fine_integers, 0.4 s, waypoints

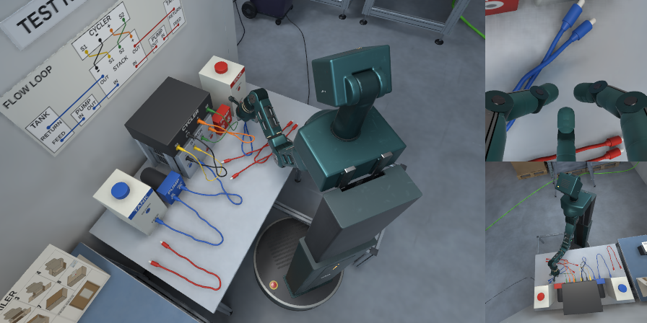R 602 36 909, 37 -24 -90, -9 -97 22, 19, tips 0 -18 152, 16 9 152, -16 9 152. Base. Camera -275 332 2055, 49 -13 -86, -36 -93 -6
60204,3583,90869,28480,-667,5593,1942,0,-1798,15216,1553,897,15224,-1569,906,15201,0,0,0

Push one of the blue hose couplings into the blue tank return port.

63078,5038,86157,28610,324,5828,1985,0,-1811,15219,1574,920,15236,-1573,962,15213,4,0,-2
